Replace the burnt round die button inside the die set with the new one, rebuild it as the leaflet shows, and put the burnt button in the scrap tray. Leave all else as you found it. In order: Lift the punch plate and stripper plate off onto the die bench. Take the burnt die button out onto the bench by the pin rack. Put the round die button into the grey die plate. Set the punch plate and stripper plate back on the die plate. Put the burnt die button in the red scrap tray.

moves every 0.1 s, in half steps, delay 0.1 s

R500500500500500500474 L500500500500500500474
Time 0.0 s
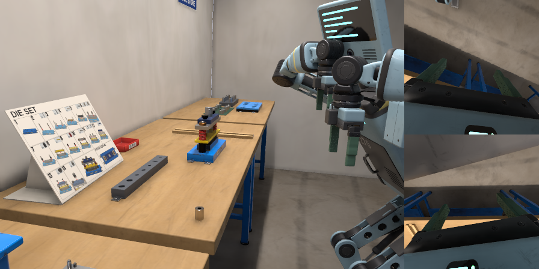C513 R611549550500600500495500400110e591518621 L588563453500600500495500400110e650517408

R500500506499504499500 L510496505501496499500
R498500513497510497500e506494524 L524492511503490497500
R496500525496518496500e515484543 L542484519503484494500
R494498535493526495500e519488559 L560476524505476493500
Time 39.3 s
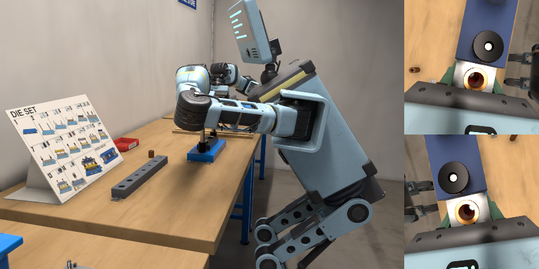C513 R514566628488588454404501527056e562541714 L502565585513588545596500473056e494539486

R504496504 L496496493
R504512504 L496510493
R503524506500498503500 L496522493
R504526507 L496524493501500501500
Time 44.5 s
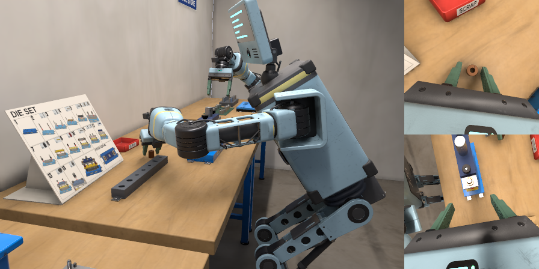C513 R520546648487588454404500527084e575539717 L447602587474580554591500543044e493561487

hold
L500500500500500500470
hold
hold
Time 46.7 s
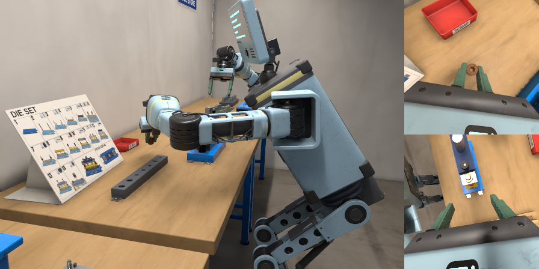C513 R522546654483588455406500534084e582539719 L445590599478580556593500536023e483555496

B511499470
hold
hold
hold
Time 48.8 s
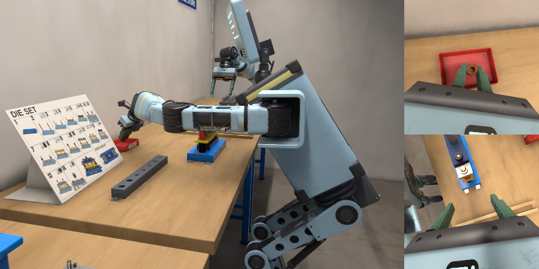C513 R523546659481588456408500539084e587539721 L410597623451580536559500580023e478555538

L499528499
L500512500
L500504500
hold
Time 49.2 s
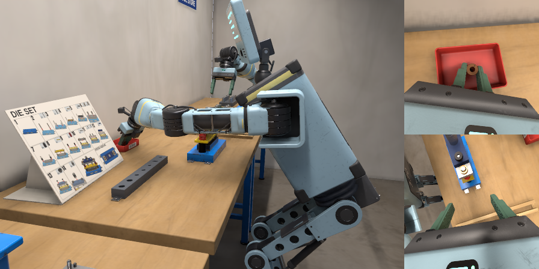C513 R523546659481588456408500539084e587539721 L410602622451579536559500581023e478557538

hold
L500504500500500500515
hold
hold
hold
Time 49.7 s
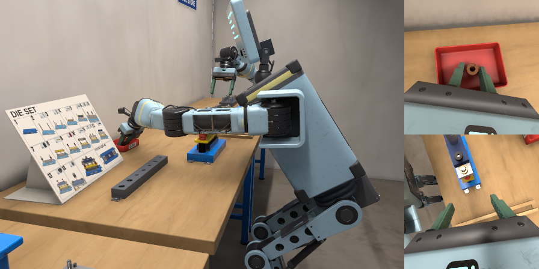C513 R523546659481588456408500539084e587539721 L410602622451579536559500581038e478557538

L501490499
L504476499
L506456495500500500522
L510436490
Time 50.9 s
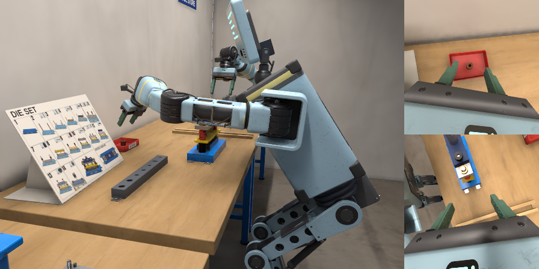C513 R523546659481588456408500539084e587540721 L415576618451579536559500581060e477543531

hold
hold
hold
hold
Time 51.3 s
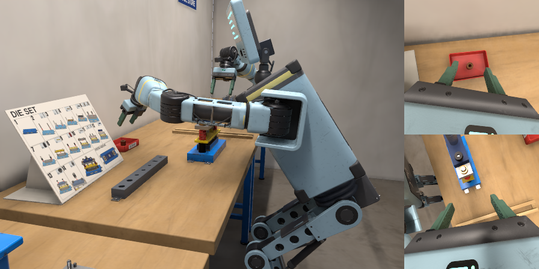C513 R523546659481588456408500539084e587539721 L415576618451579536559500581060e477543531

hold
hold
hold
hold
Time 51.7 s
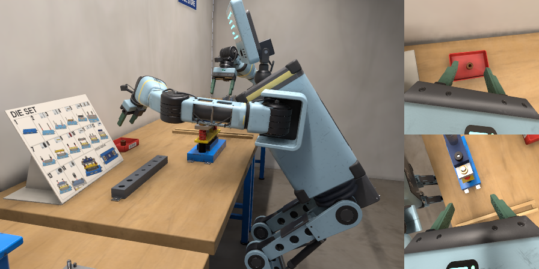C513 R523546659481588456408500539084e587539721 L415576618451579536559500581060e477543531

done
